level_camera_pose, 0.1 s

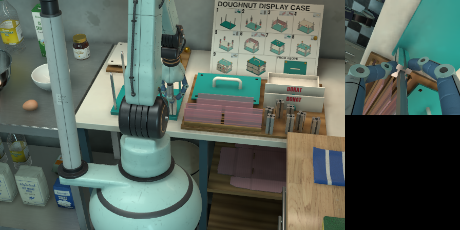R -33 999 1382, 0 100 3, 19 -3 98, 19, tips 0 -15 144, 17 8 145, -17 9 145. Base. Camera 1088, -2 61 79, 100 3 0
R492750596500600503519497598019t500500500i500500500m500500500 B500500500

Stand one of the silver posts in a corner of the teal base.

R492750596500600503519498598004t500504498i478495488m524494486
